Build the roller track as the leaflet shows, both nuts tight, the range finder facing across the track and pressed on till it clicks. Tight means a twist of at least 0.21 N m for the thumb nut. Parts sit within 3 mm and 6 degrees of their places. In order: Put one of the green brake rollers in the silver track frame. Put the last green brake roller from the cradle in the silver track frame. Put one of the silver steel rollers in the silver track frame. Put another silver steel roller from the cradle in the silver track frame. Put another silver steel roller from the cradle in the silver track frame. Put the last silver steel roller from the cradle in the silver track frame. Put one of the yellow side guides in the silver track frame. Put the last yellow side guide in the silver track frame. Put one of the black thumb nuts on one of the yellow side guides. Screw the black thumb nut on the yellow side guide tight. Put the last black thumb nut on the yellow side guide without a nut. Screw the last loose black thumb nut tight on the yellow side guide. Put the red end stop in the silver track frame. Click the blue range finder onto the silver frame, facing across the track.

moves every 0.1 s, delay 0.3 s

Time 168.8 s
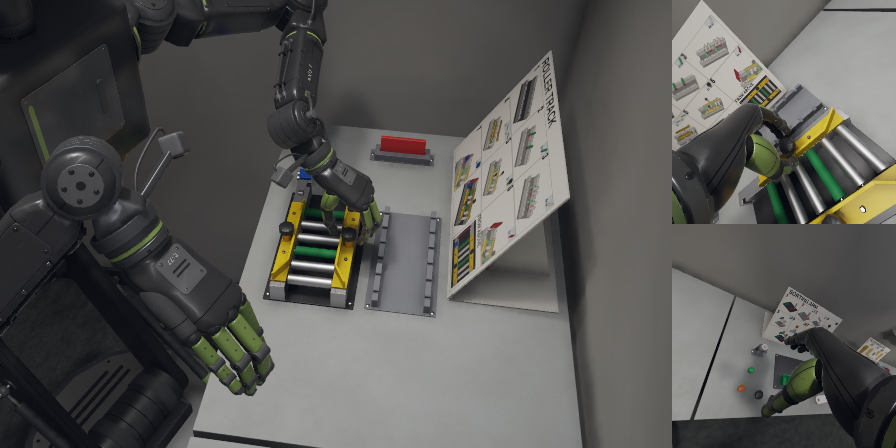C543 R468653364501600500588499452096t515488623i521606624m504606625r487607622l472604602e390647344 L506726480500600499405500532036t516479624i524428626m507428626r490459566l478461560e482663564

Lt500495500i500507500m500506500
Lt500495500i500507500m500506500
Lt500495500i500502500m500501500
Lt500495500i500501499
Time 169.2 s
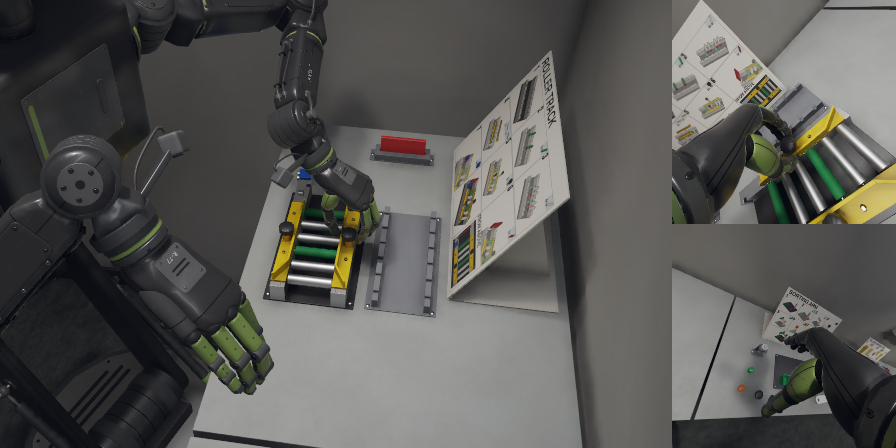C543 R467653364501600500588499452096t515488623i521606624m504606625r487607622l472604602e390647344 L506726480500600500405500532029t515475624i524432626m507431626r490459566l478461560e482663564

Lt500497499i499505499m500503499
Lt501493498i499509498m499507498r500500498l500500498
Lt501488496i498512497m499510496r500500497l501500497
Lt501487496
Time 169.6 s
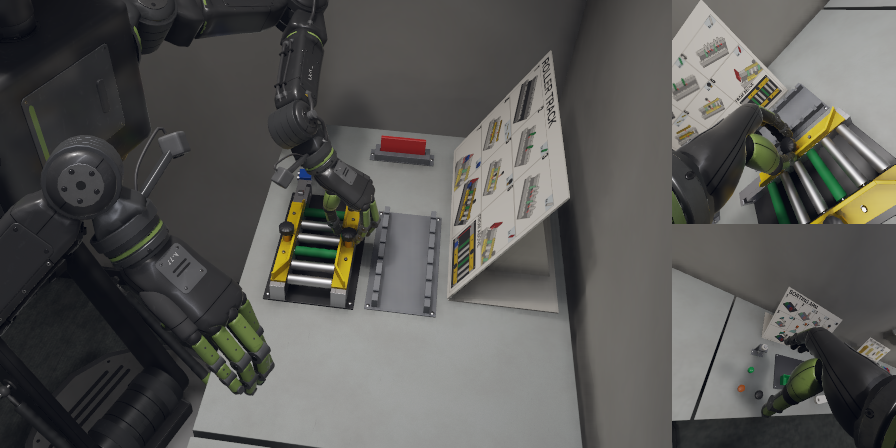C543 R468653364501600500588499452096t515488623i521606624m504606625r487607622l472604602e390647344 L506726480500600500405500532023t515472625i524434626m507433626r490459566l478461560e482663564

L498499500500501500500m500508497r500500497l501499497
L498499501500513500500r500500497
L498499501500528500500l500500498
L498500501500537501500r500500497l500500498e491480518
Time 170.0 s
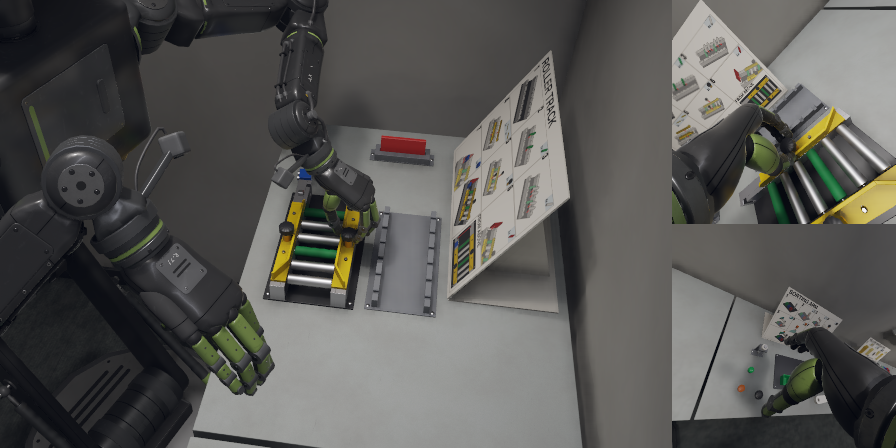C543 R468653364501600500588499452096t515488623i521606624m504606625r487607622l472604602e390647344 L506726480500600500405500532020t515471624i524436626m506436625r490460563l479461557e482663564

L497500501500541501500e495475513
L497499502499541501500r500499497l500499498e498475508
L498499501499535501500e502478503
L498500501499530500500
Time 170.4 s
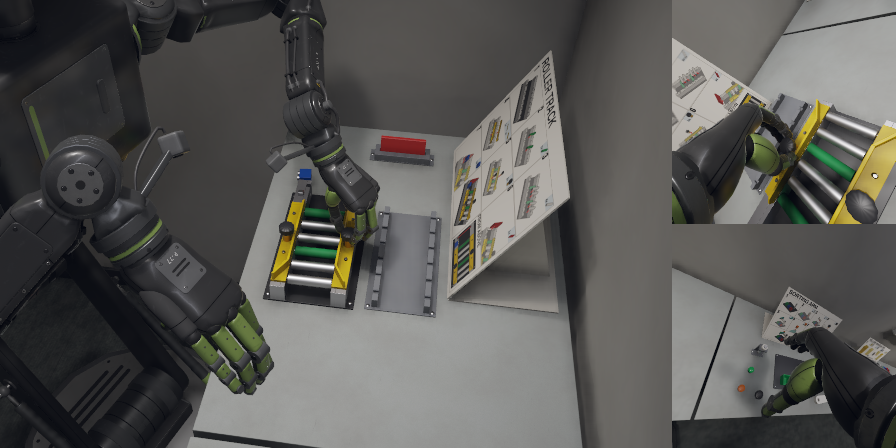C543 R467653364501600500588499452096t515488623i521606624m504606625r487607622l472604602e390647344 L506726480500600501427499568020t515471624i524436626m506435625r491460560l479460554e479658569

L498499502499529500500r499499498l500499499
L499499502500529500500
L499500501500529500500e510495489
L499499501500530500500
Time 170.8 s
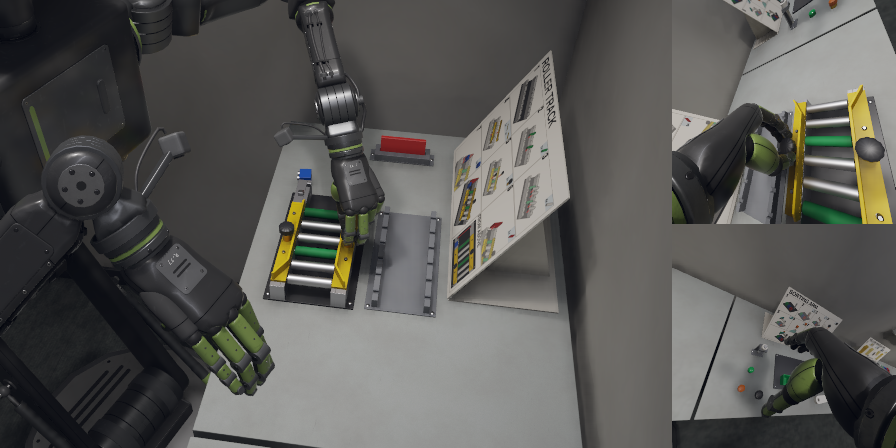C543 R468653364501600500588499452096t515488623i521606624m504606625r487607622l472604602e390647344 L506726480500600501469500595020t514471624i524436626m506435625r491459558l479459552e479649570

L499499501500530501500
L499499501500537501500
L499499501499546500500e519507471
L500499501499552500500
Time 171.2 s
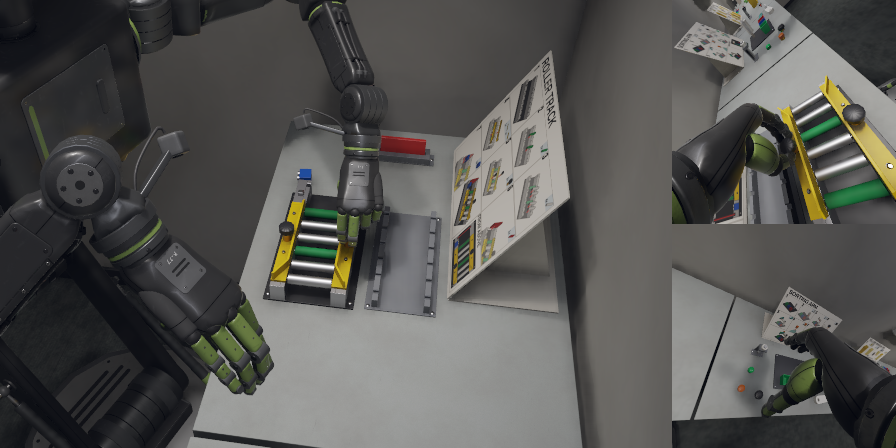C543 R467653364501600500588499452096t515488623i521606624m504606625r487607622l472604602e390647344 L506726480500600501513499599020t515471624i524436626m506435625r490458556l478458551e483648567

L500499501500554500500
L500499500500555500500e520506454
L500499500500555500500
L500499500500555500500e514500454
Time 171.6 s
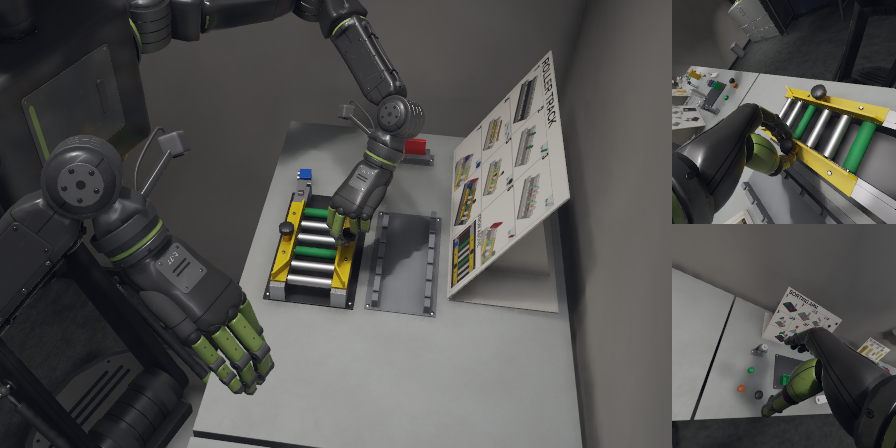C543 R468653364501600500588499452096t515488623i521606624m504606625r487607622l472604602e390647344 L506726480500600500573500568020t515471624i524437626m506436625r490458556l478458551e490651556

L500499500500555500500
L500499500500550500500e507496465
L500499500500542500500
L500499500500528499500
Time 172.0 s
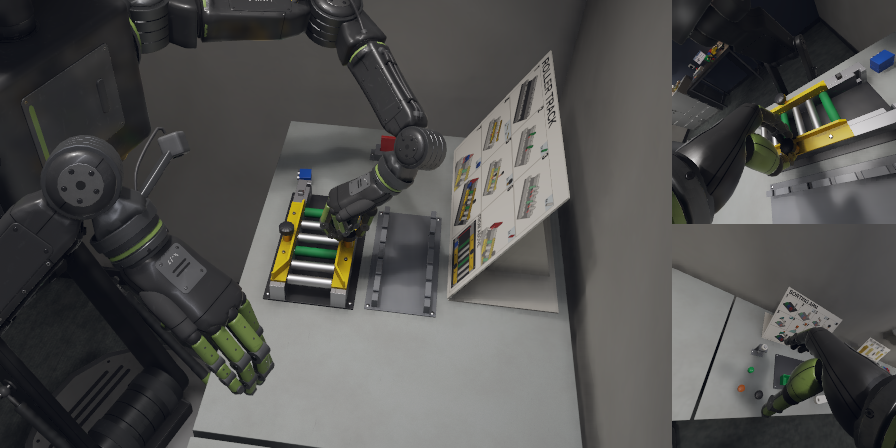C543 R468653364501600500588499452096t515488623i521606624m504606625r487607622l472604602e390647344 L506726480500600500600500492020t515471624i524437626m506436625r490458556l478458551e497652537

L500499500500512499500
hold
hold
Li499509497m500506498r500499499l500500499
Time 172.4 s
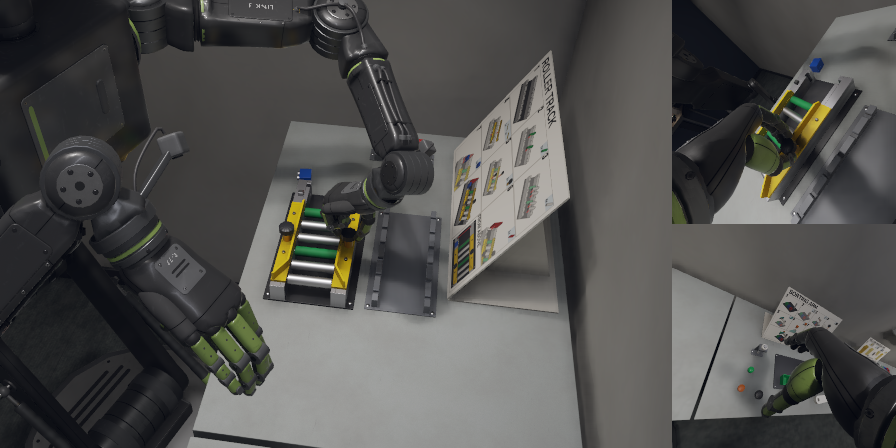C543 R467653364501600500588499452096t515488623i521606624m504606625r487607622l472604602e390647344 L506726480499600500582501443020t515471624i524437626m506436625r490458556l478458551e500651526

Lt500494499i499504499m500503499r500499500
L500499500500496499500t500501500i500499500m500499500r500501500l500500501
L500499501500484499500t500503500i500498500m500498500r500501500l500500501
L499499501500471500500t500505500i500496500m500496500e498501514
L499499501500458500500t500507500i499491499m500494499r500501502l501501502
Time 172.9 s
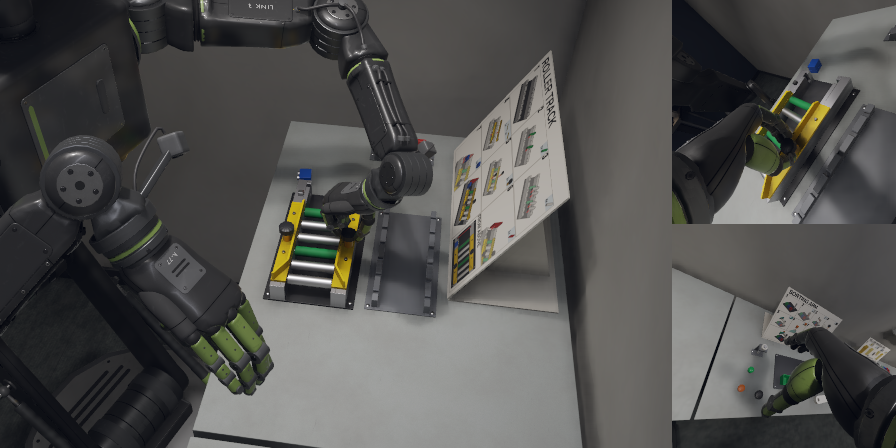C543 R467653364501600500588499452096t515488623i521606624m504606625r487607622l472604602e390647344 L506726480500600500582501443021t515471624i524436626m506435626r490457556l478458551e500651525

L499499501500450499500t500504500r500501503
L498499502500446500500i500496500m500497500r500501507l501502505e490500540
L498499502500445500500
L498499502500445500500i500502500r500500504l500500503
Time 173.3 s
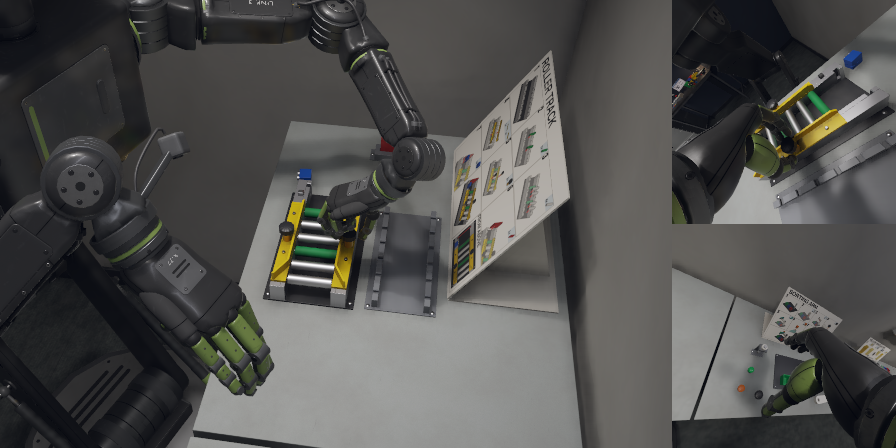C543 R468653364501600500588499452096t515488623i521606624m504606625r487607622l472604602e390647344 L507726479500600501599500489033t515477624i524429626m506430625r490459557l478459553e499652532

L498499502500445500500r500500502l500500502e480496544
L498499501500444499500r500500502l500500502
L498499500500446499500r500500502e479488536
L498499500499456499500
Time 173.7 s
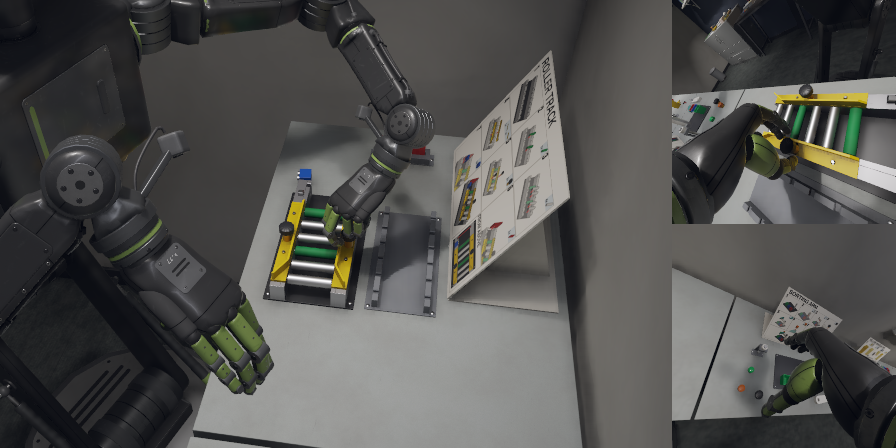C543 R467653364501600500588499452096t515488623i521606624m504606625r487607622l472604602e390647344 L506726480500600501576500565036t515478624i524427626m506428625r490460563l478460557e493652550

L498498500499467499500r500500501l501500501
L498498500500471500500
L498499500500472500500
L497499499500472500500
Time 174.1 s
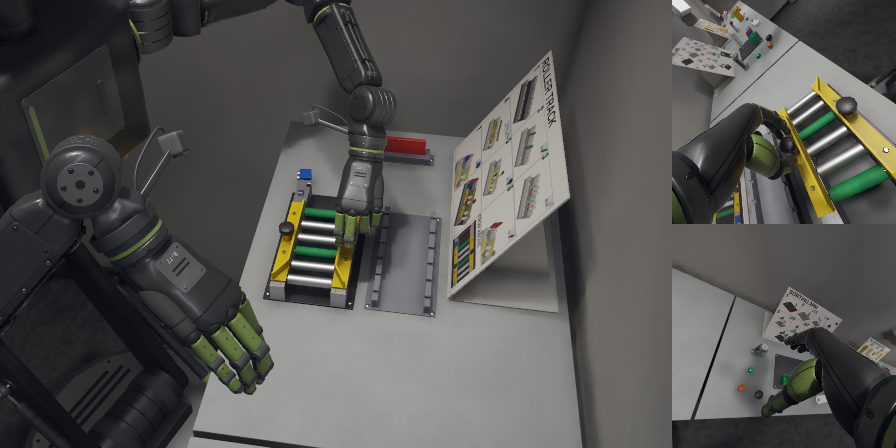C543 R467653365501600500588499452096t515488623i521606624m504606625r487607622l472604602e390647344 L506726480500600501514499599035t515478624i523428625m506428625r490460565l478460559e484648565

L497499499500473500500e494506506
L498499500500473500500
L499499500500471499500e495516503
L500499499501465499500e498523498
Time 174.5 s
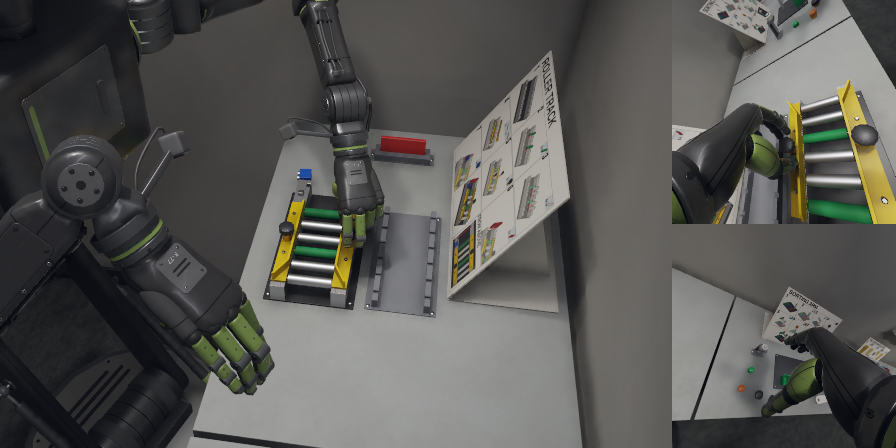C543 R468653364501600500588499452096t515488623i521606624m504606625r487607622l472604602e390647344 L506726480499600501473499596035t515478624i523428625m506428625r490460566l479460559e481646569

L500499500501460499500e501527493
L500498499500459499500
L500499499500461499500
L500498499500471499500
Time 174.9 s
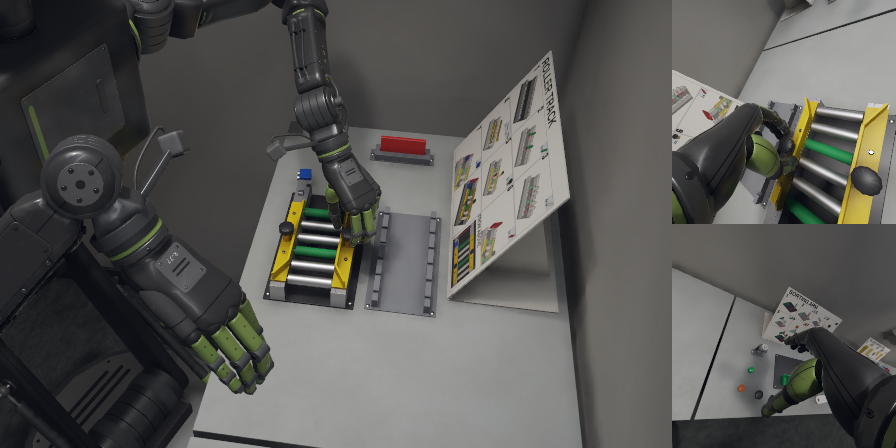C543 R467653365501600500588499452096t515488623i521606624m504606625r487607622l472604602e390647344 L505726480499600501431499573035t515478624i523428625m506428625r490460566l479460559e479653571

L499499500
L499499500501497500500
hold
L499499501500500500500
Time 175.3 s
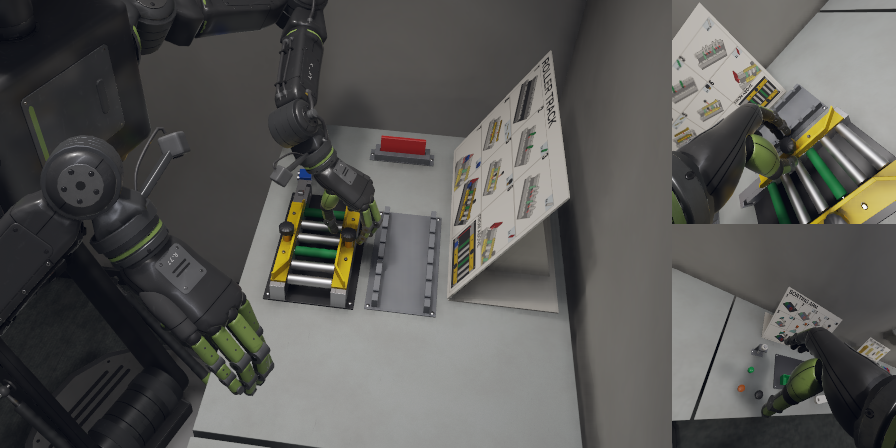C543 R468653364501600500588499452096t515488623i521606624m504606625r487607622l472604602e390647344 L506726480500600500405500532035t515478624i523428625m506428625r490460566l479460559e482662564

hold
hold
Lt500496500i500505500m500505500
hold
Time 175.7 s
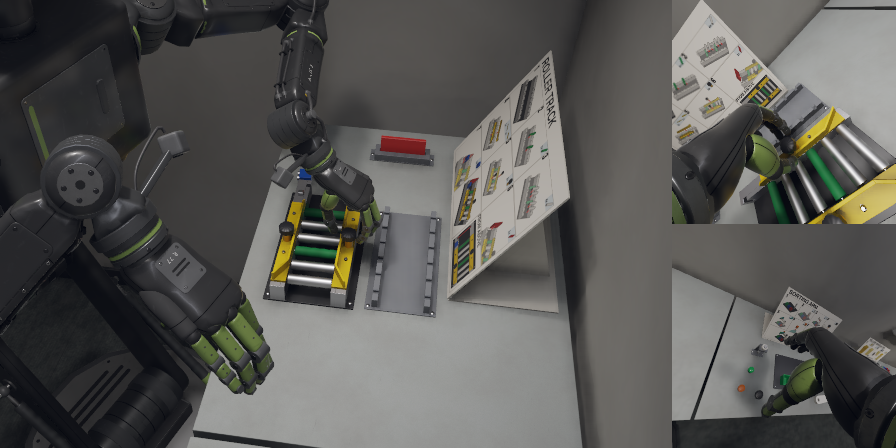C543 R467653364501600500588499452096t515488623i521606624m504606625r487607622l472604602e390647344 L506726480500600500405500531035t515478624i523428625m506428625r490460566l479460559e482662564

L499499500t500496500i500505500m500505500
Lt500496500i500505500m500505500
Li500501500m500501500
Lt500497500
Lt499500500i500502499m500502499
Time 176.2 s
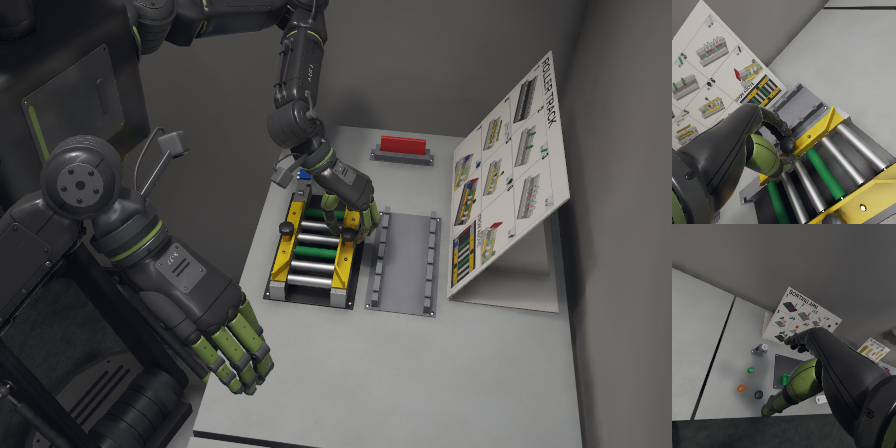C543 R468653364501600500588499452096t515488623i521606624m504606625r487607622l472604602e390647344 L506726480500600500405500531027t515474624i523432626m506432626r490460566l479460559e482662564

Lt500495499i500506499m500506498r500500499l500500499
Lt501490497i499509498m500508497r500500497l500500497
Lt501487496i499509498m500509497
L498499500500508500500r500500497
L498499501500522500500t501487497r500500497l501500498
L498500501500534501500l501499498
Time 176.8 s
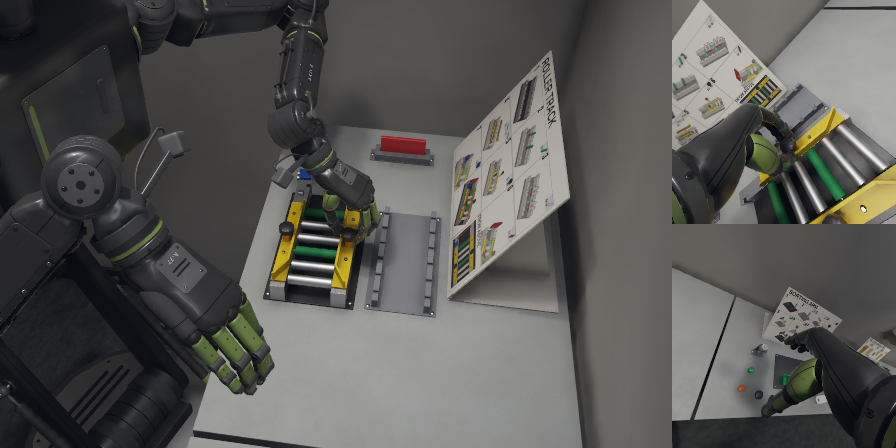C543 R468653364501600500588499452096t515488623i521606624m504606625r487607622l472604602e390647344 L506726480500600500405500531022t515471624i524435626m507434625r490460564l479460558e482662564

L498500501500540501500r500500497l501499498e492478516
L498500501499541501500r500500497l500500498e497474510
L498500501499537500500
L498500501499532500500r500499497l500500498e502486501
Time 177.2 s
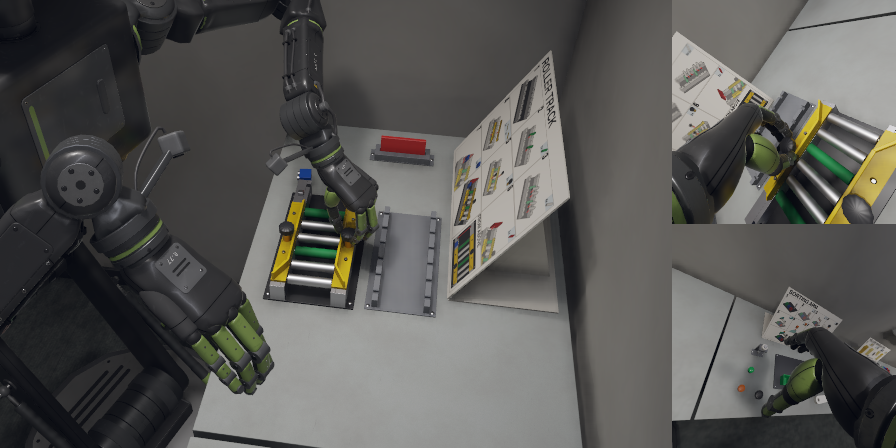C543 R467653365501600500588499452096t515488623i521606624m504606625r487607622l472604602e390647344 L506726480500600501423499564021t515470624i524435626m507434625r490460561l479460555e480658568

L498500501499529501500
L499500501500528501500
L499500501500529500500r499499499l500499499
L499500501500530500500
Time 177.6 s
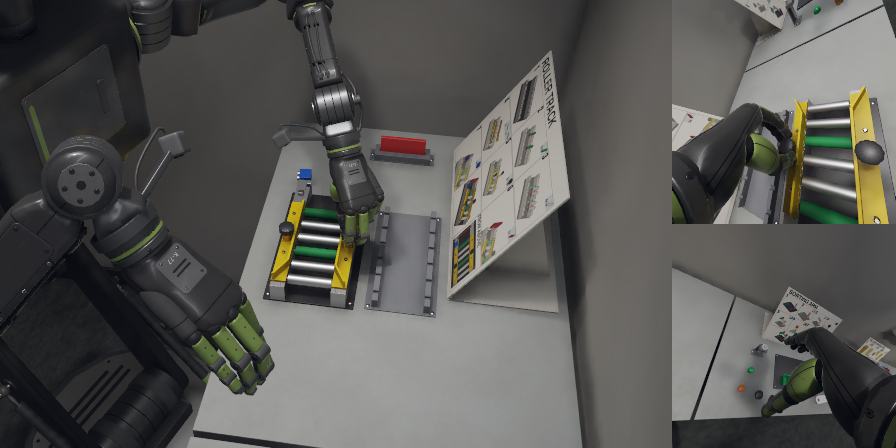C543 R468653364501600500588499452096t515488623i521606624m504606625r487607622l472604602e390647344 L506726480500600501466499594021t515470624i524435625m507434625r490459558l479460553e479650571

L499500500499530500500
L499500501499534500500r500498499l500499499e512504484
L499500501500544500500
L500500500500552500500
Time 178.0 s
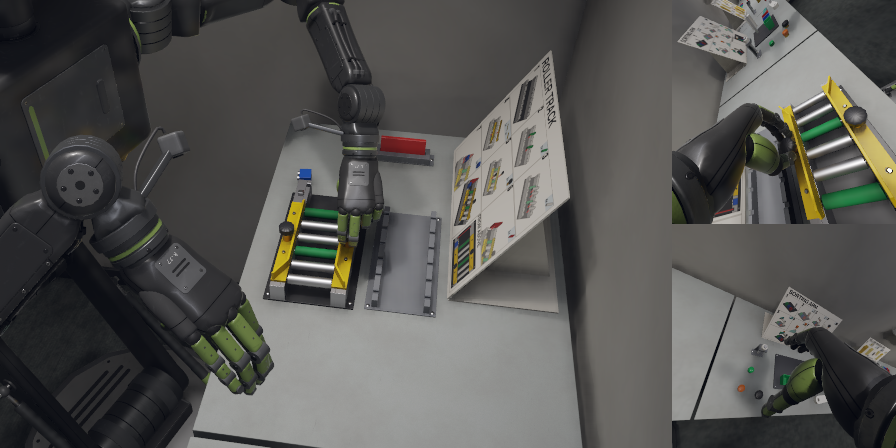C543 R467653364501600500588499452096t515488623i521606624m504606625r487607622l472604602e390647344 L506726480500600501508499600021t515471624i524435625m506434625r490459556l478459552e482649568

L500500500500555501500e524508456
L499500500500555501500
L499500500500555500500
L499500500500555500500e515501454
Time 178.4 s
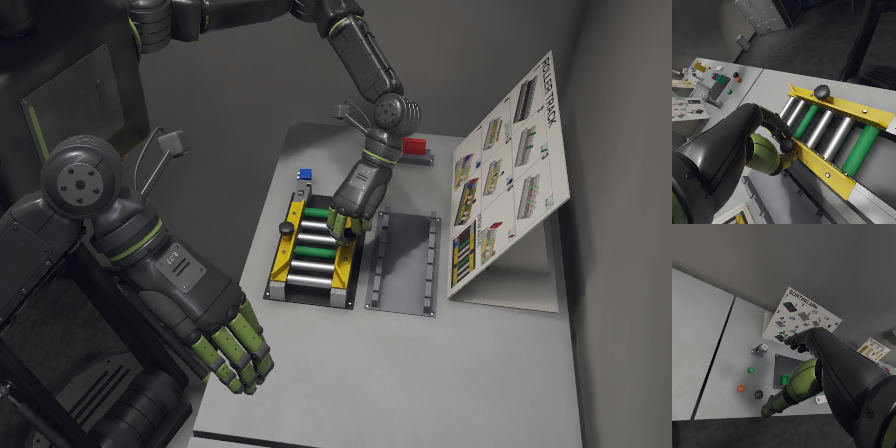C543 R468653364501600500588499452096t515488623i521606624m504606625r487607622l472604602e390647344 L506726480500600500569500573021t516471624i524436625m507435625r490457556l478458551e489652558

L499500500500556500500
L499500500501553499500
L499500500501545499500e506497468
L499500500501533500500
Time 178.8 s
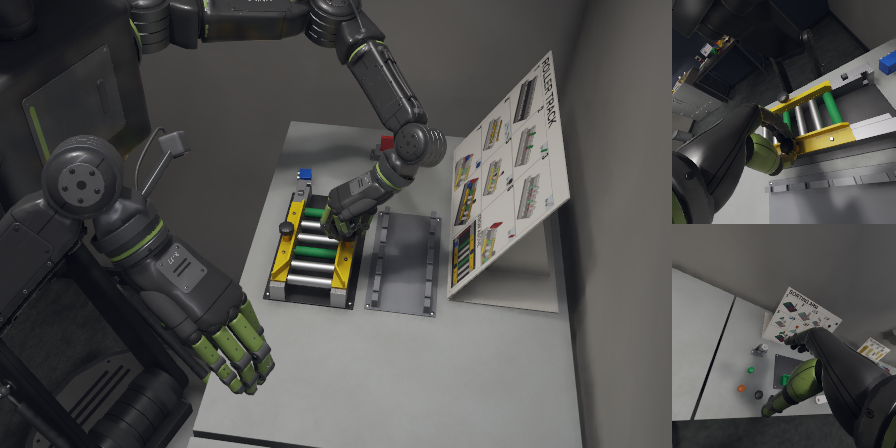C543 R468653364501600500588499452096t515488623i521606624m504606625r487607622l472604602e390647344 L506726480499600499600501499021t516471624i524436625m507435625r490457556l478458551e497654539

L500500501500517500500
L500500501500505499500t498487496m500506498
hold
hold
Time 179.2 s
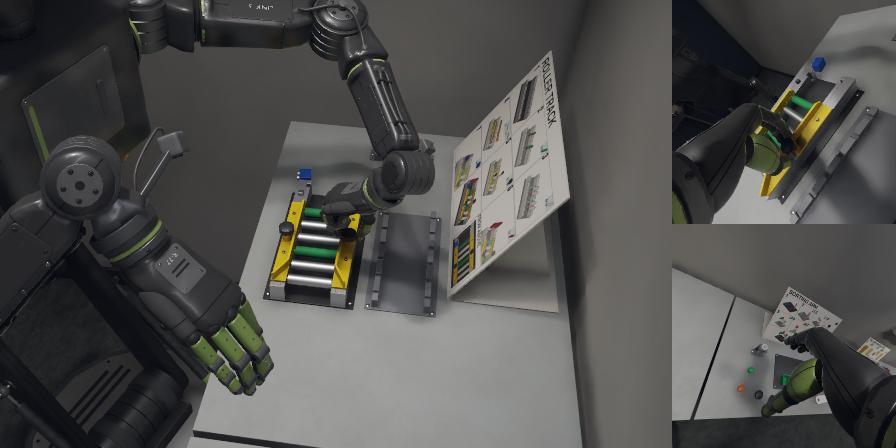C543 R467653364501600500588499452096t515488623i521606624m504606625r487607622l472604602e390647344 L506726479499600500583501444020t517471624i524436625m507436625r490457556l478458551e499652526

Lt499492498i499504499m500504499
L499500500500496500500t500499500i500501500m500501500
L499500501500485500500t500502500i500498500m500498500
L500500501500471500500t500504500i500496500m500496500
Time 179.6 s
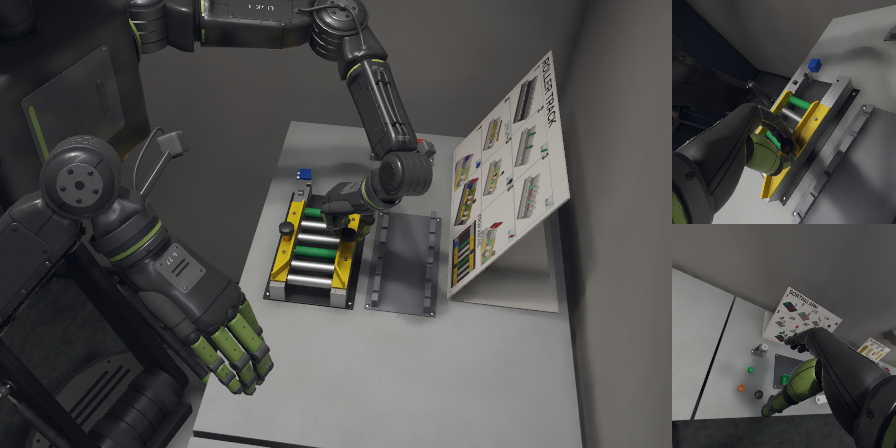C543 R467653364501600500588499452096t515488623i521606624m504606625r487607622l472604602e390647344 L506726480500600500582500442021t516471624i524436625m507436625r490457556l478458551e500652526

L500500501500458499500t500506500i500493500m500493500r500501501l500501501e496502523
L499499502501449499500i500494500r500501502l501503503
L499498502500446500500t499503500r500502506l500501504
L499498502500445500500i499499500r500501504l501502504e487499542
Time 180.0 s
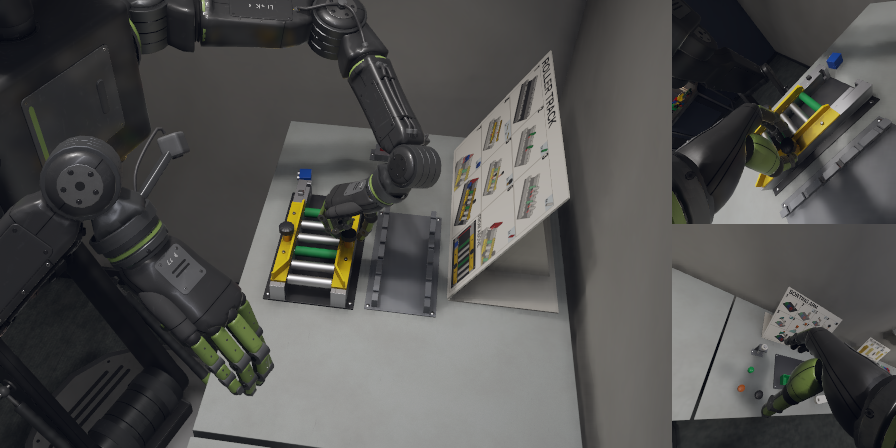C543 R467653364501600500588499452096t515488623i521606624m504606625r487607622l472604602e390647344 L506727479500600500595500470027t516474624i524433626m507432626r490457556l478458551e499654529

L498499502500445500500r500503504l501501505
L498498501500445499500r500501505
L499498500500445499500l500500503e478491542
L499499500500446499500r500499503
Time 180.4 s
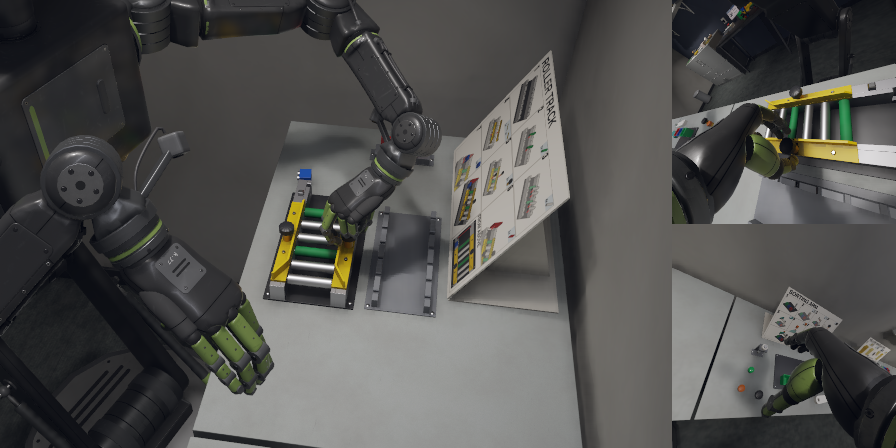C543 R467653364501600500588499452096t515488623i521606624m504606625r487607622l472604602e390647344 L506727480500600501588500548036t516478624i524428626m507428626r490459561l478460555e495654545

L498499500499455499500l500500501e484488525
L498498500499465499500
L499498500500470499500
L498499500500472500500
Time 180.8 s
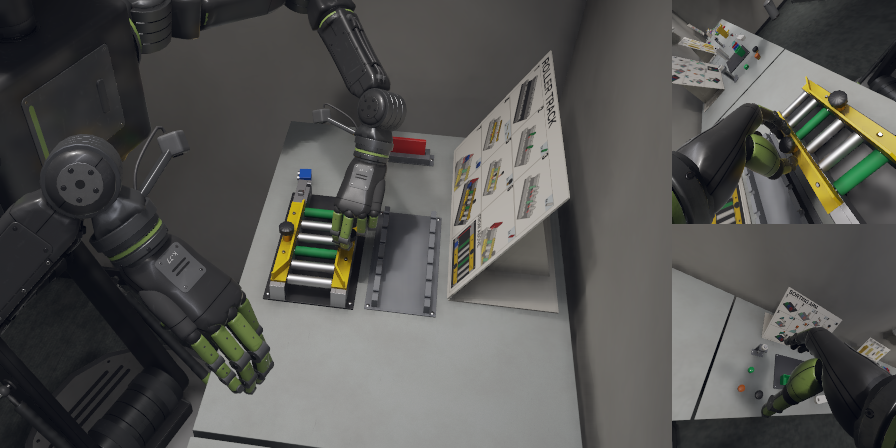C543 R467653365501600500588499452096t515488623i521606624m504606625r487607622l472604602e390647344 L506727480500600502526499596036t515478624i523428626m507428626r490460565l478461559e486650563

L498498499499472500500
L498499499500472500500e494507506
L498499500500473500500
L499499500500471499500e495516503
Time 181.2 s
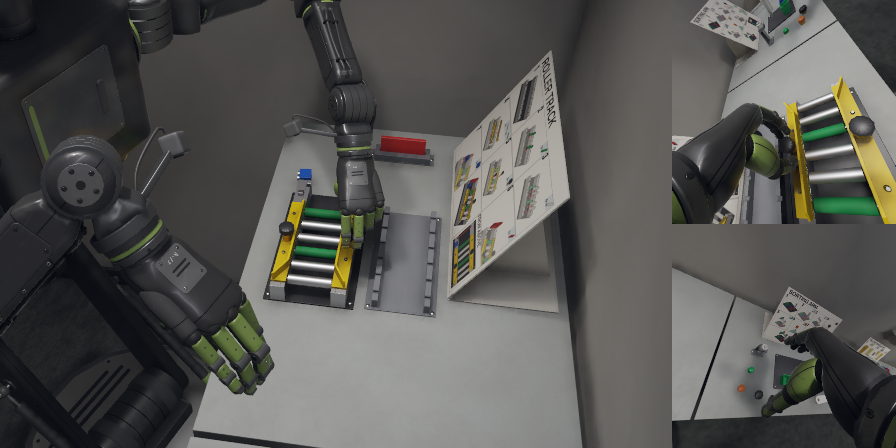C543 R468653364501600500588499452096t515488623i521606624m504606625r487607622l472604602e390647344 L506727480500600501482499598036t515478624i523428626m507428626r490460566l479461559e481647569

L499499499501465499500e497523500
L499499500501459500500
L500498499500459499500
L501498499500462498500
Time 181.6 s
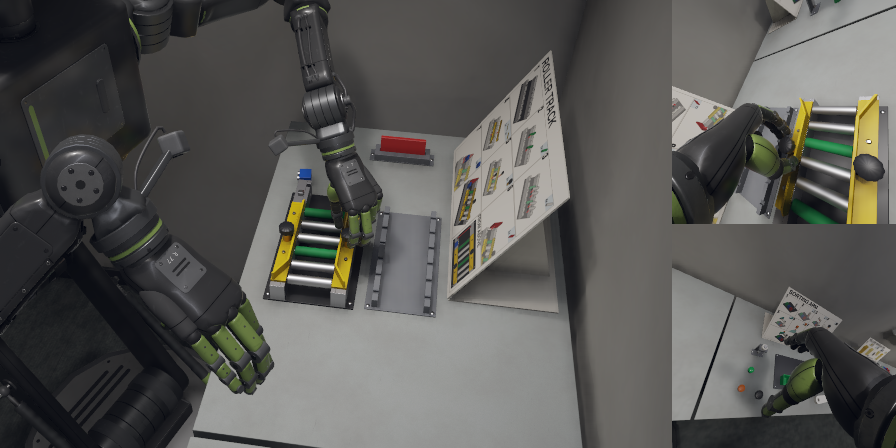C543 R467653365501600500588499452096t515488623i521606624m504606625r487607622l472604602e390647344 L506727480499600501442499581036t515478624i523428626m507428626r490460566l479461559e479651571

L500499499500473499500
L499499500500487500500
L499499500501497500500
L499499501
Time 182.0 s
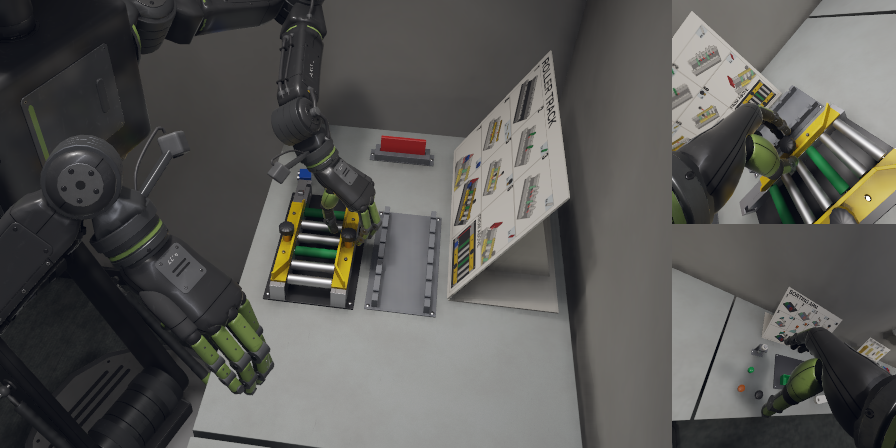C543 R468653364501600500588499452096t515488623i521606624m504606625r487607622l472604602e390647344 L506726480500600500407500537036t515478624i523428626m507428626r490460566l479461559e481660566

hold
hold
Lt500495500i500506500m500506500
hold
Li500506500m500506500
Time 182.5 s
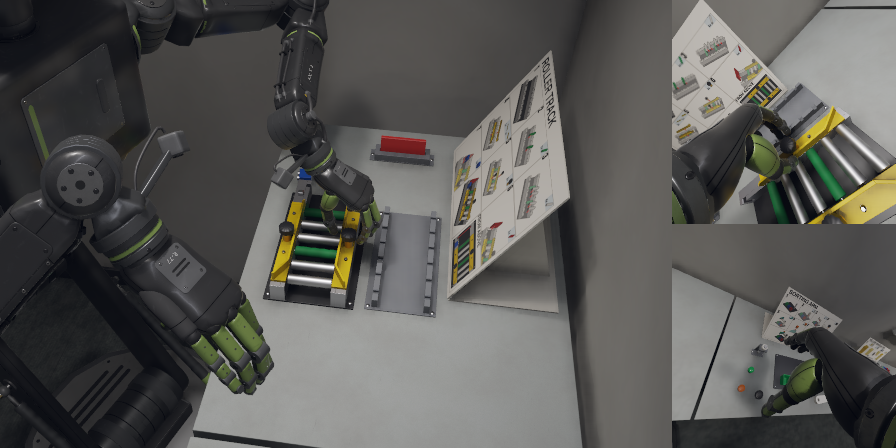C543 R467653364501600500588499452096t515488623i521606624m504606625r487607622l472604602e390647344 L506726480500600500405500531036t515478624i523428626m507428626r490460566l479461559e483662563

Lt499496500i500506500
Lt499496500i500501499m500501499
Lt500496500i500500499
Lt500499500i500504499m500503499
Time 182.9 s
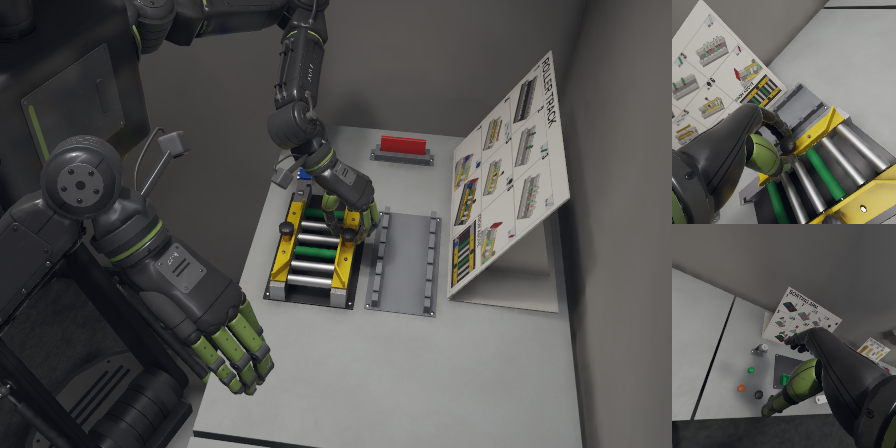C543 R468653364501600500588499452096t515488623i521606624m504606625r487607622l472604602e390647344 L506726480500600500405500531026t516474624i524434626m507433626r490460566l479461559e483662563

Lt501495498i499508499m499506498r500500499l500500499
Lt501490497i499510498m499509498r500500497l501500497
Lt501487496i499510497m499509497
L498499500500503500500r500500497l501499497
L498499501500516500500m500506498r500500497l501499498
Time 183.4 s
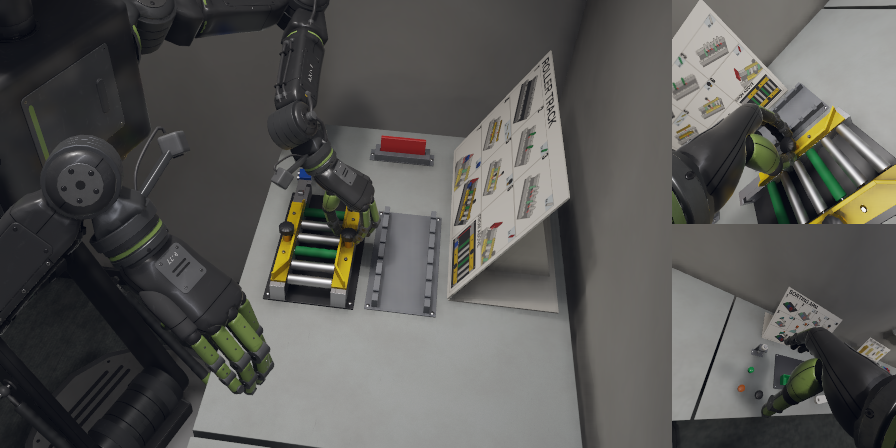C543 R468653364501600500588499452096t515488623i521606624m504606625r487607622l472604602e390647344 L506726480500600500405500531022t515471624i524435626m506434625r490460565l478461559e483662563

L498499501500530500500i498508498l500500498
L498499501500539501500r500500497l500500498
L498499501500542501500e494477514
L498499501499539501500i499509498r500499497l500499498e500475506
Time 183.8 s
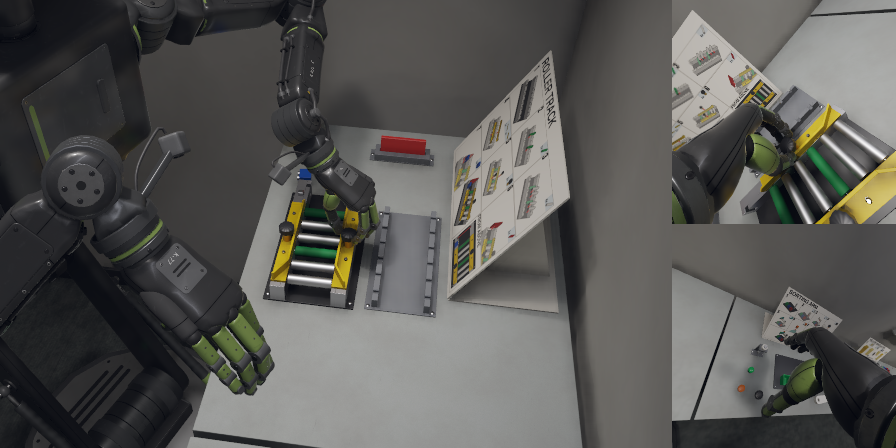C543 R468653364501600500588499452096t515488623i521606624m504606625r487607622l472604602e390647344 L506727480500600501411500546020t515471624i524436625m506435625r490460561l479460555e482661565

L498499501499534501500
L498499501499530500500
L498499501499528500500m500507497r499499498l500499499e506492494
L499499501499529500500
